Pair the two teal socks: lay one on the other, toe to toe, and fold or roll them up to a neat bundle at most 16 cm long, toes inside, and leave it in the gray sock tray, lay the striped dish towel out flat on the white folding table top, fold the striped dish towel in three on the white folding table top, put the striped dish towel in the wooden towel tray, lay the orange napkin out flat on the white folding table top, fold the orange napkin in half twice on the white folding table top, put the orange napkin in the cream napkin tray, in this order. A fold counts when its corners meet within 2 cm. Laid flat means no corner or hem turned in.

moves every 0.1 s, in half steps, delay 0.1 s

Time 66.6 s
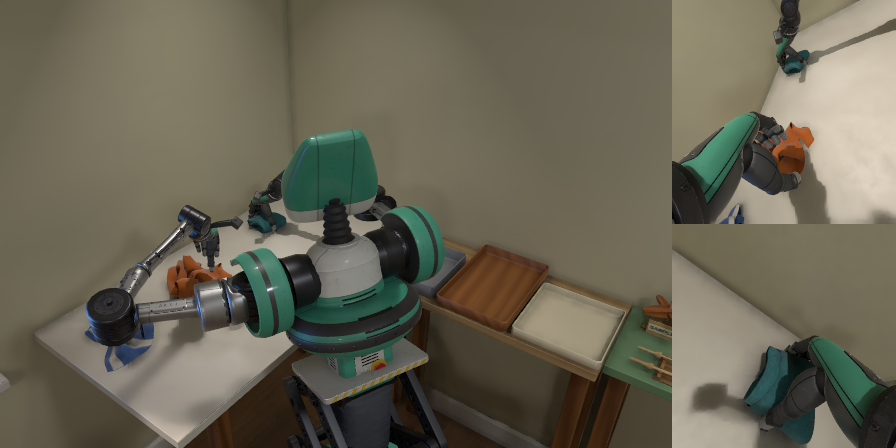C531 R436767694500600500426500567096t515487623i521604625m504606625r487607622l472604602e524713630 L413737592500600500506500400054t515488624i521419625m504418625r487418622l472416609e381703491

Rm500500499
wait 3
Rt500507502i500498501m500495501r500498500l500499501
Rt500513502i500492501m500490501r500492500l500495503
Rt500516501i500488500m500486501r500488500l500492504
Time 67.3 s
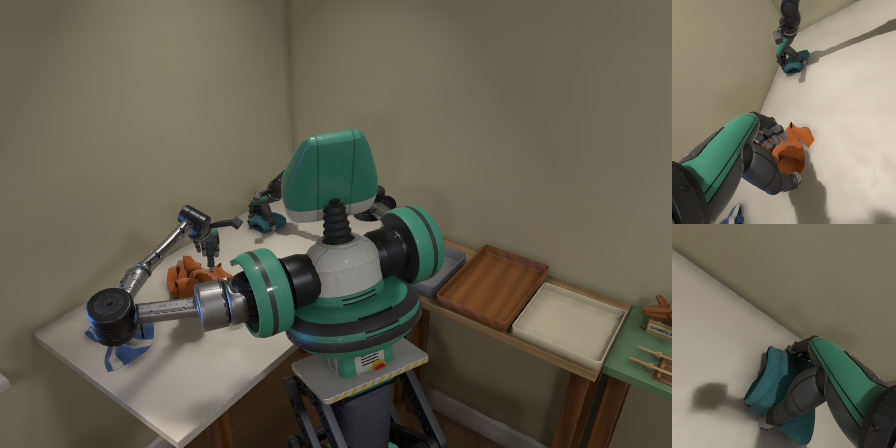C531 R436767694500600500426500567096t515490624i521603625m504606624r487605622l472604603e524713630 L413737592500600500506500400054t515488624i521419625m504418625r487418622l472416609e381703491

R501504498t500513500i500489500m500486501r500488500l500492504
Rt500510500i500490500m500487501r500488500l500492504
R503504499t500512500i500488500m500487500r500488500l501493503
Rt500514500i500489500m500488500r500488500l501490502
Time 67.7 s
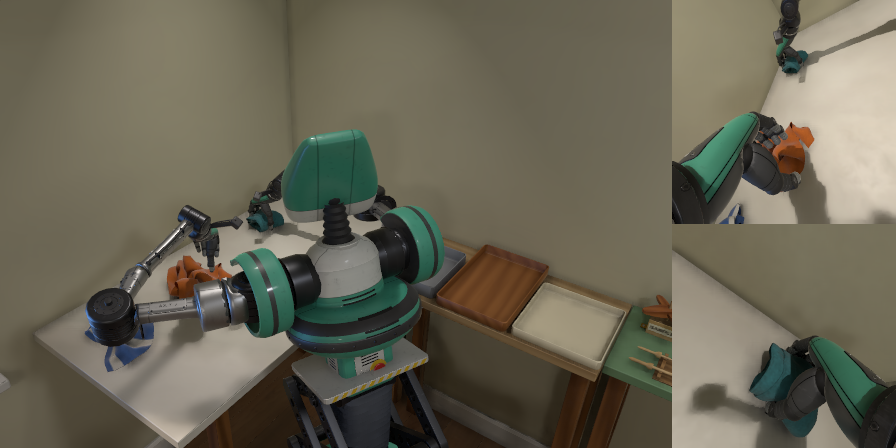C531 R436767694500600501425500567070t515506624i521588626m504593625r487590622l472594608e524713630 L413737592500600500506500400054t515488624i521419625m504418625r487418622l472416609e381703491

Rt500512500i500490500m500488500r500488500l500488501
Rt500511500i500488500m500488500r500488500l500489500
Rt500510500i500488500m500488500r500488500l500489500
R500504500t500510500i500494500m500488500r500495500l500489500
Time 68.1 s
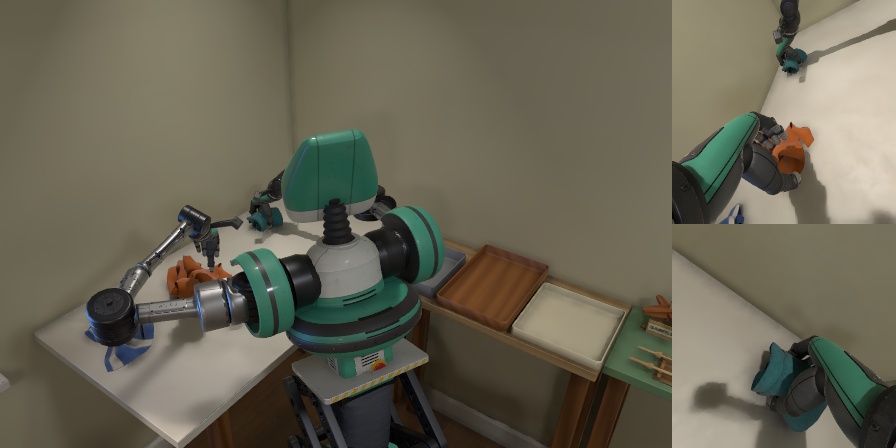C531 R436767694501600500426501567046t515515625i521574626m504578625r487575622l473579609e524713630 L413737592500600500506500400054t515488624i521419625m504418625r487418622l472416609e381703491

Rt500511499i500495499m500495500r500495500l500496500
Rt500506499m500495500l500496500
R499502502t500506499
R499502502t500505500i500499500
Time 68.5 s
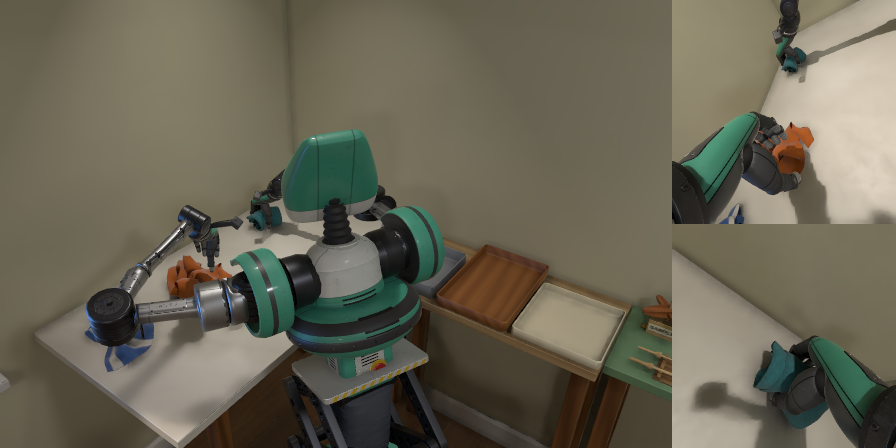C531 R436767694501600500425501567033t515521624i521568625m504569625r487569622l472572609e524713630 L413737592500600500506500400054t515488624i521419625m504418625r487418622l472416609e381703491

hold
Rt500503500r500497500l500497500
R502504501t501510498i500495499m500497499r500494500l500494500
Rt501517496i500491498m500495499r500494500l500494500
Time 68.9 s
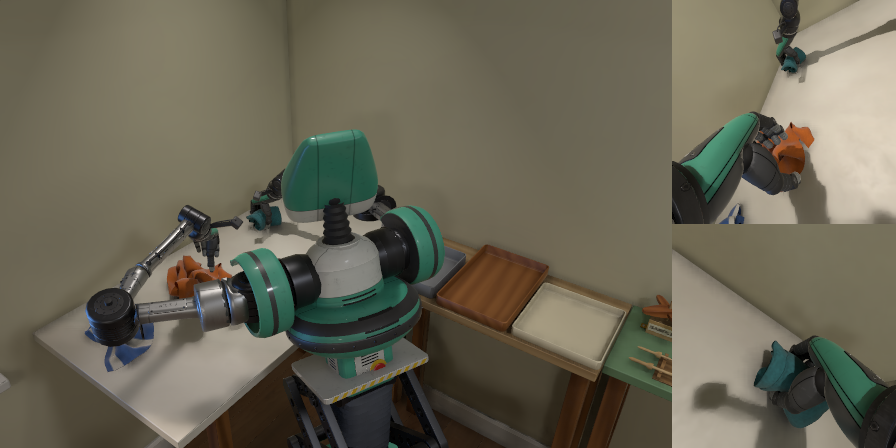C531 R436767694501600500425501567031t515522625i521568625m504568625r487567622l472569609e524713630 L413737592500600500506500400054t515488624i521419625m504418625r487418622l472416609e381703491

Rt501517496
Rt500512497m500496499r500497500l500497500
R500502500t500504499i500497500m500498500r500497500
Rt500501500i500498500l500498500
Rt500499500i500499500r500497500l500498500
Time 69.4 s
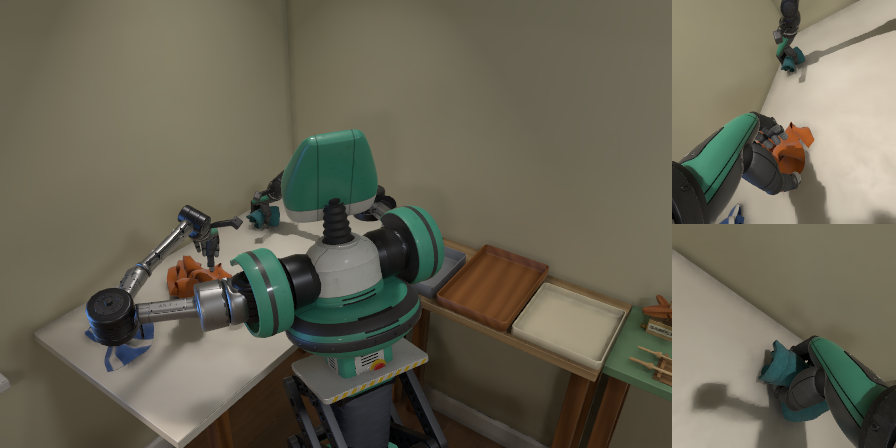C531 R436767694500600500426500567017t516531623i521563624m504563625r487561622l472563610e524713630 L413737592500600500506500400054t515488624i521419625m504418625r487418622l472416609e381703491

Rt499499500i500499500
R500504500t499499500l501498500
Rt499500501i500500501
Rt499500501m500500501
Rt499500501i500501501
Rm500499500r500498499l500499500
Rt499501500i500499500l500498500
Rm500498500r500497500
hold
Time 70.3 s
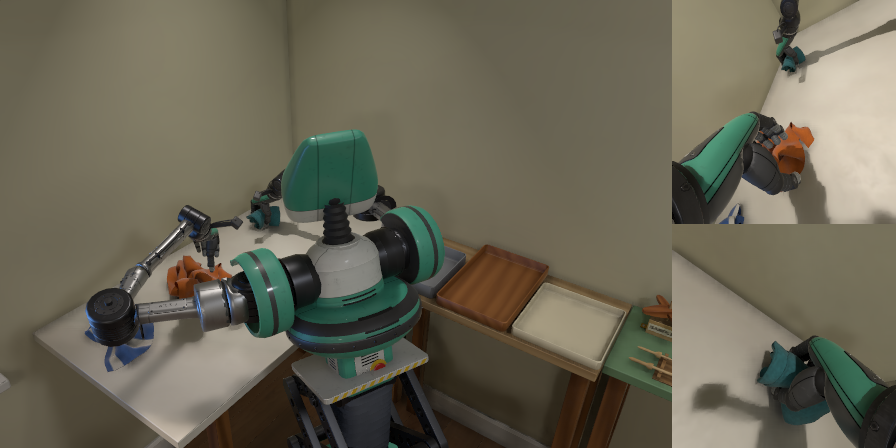C531 R436767694500600500426500567019t516529624i521563625m504563625r487558622l472559610e524713630 L413737592500600500506500400054t515488624i521419625m504418625r487418622l472416609e381703491

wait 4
R501502498
R503486499
R504466498
R508444495502502501500
